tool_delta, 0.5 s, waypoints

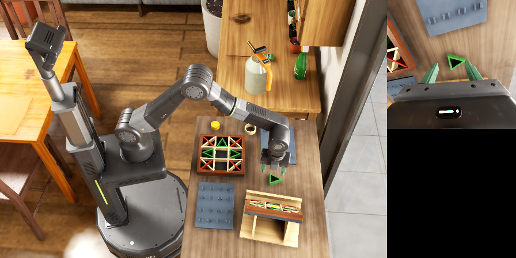R 244 1460 880, 0 100 0, 97 0 -23, 66. Base. Camera 2343, -5 79 61, 100 6 0

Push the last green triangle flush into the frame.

R490517514500500489500 B500500500
